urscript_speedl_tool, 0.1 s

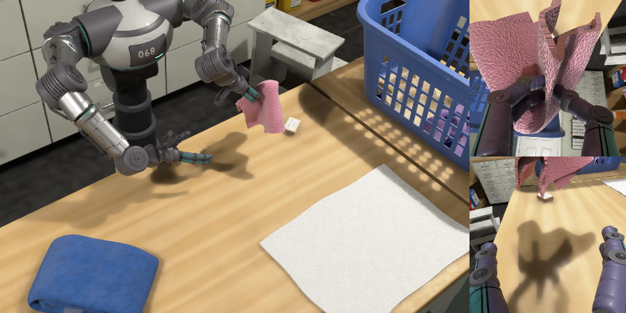R -37 990 1013, 82 21 53, 54 0 -84, 83, tips 0 -50 96, 8 49 97, -8 49 97. L 92 897 1103, 57 74 37, -54 0 84, 3, tips 0 8 94, 8 -6 95, -8 -6 95. Camera 1076, 4 71 70, 100 -5 0

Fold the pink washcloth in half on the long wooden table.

speedl(in_tool([0.000, 0.000, 0.000, 0.00, 0.00, 0.00]), a=5) # right
rq_move(0) # right
set_thumb([0.000, 0.000, 0.000]) # right
set_index([0.000, 0.000, 0.000]) # right
set_middle([0.000, 0.000, 0.000]) # right
speedl(in_tool([0.023, -0.003, -0.014, -0.02, 0.67, 0.00]), a=5) # left
rq_move(255) # left
set_thumb([0.000, 0.000, 0.000]) # left
set_index([0.000, 0.000, 0.000]) # left
set_middle([0.000, 0.000, 0.000]) # left
